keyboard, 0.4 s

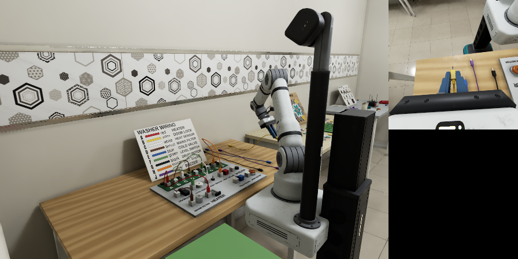R 482 425 1451, 41 80 -44, -75 3 -66, 12. Base. Camera 1415, -1 25 97, 100 3 0

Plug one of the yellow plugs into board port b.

> a39 r60 w8 i7 e1 j6 x12
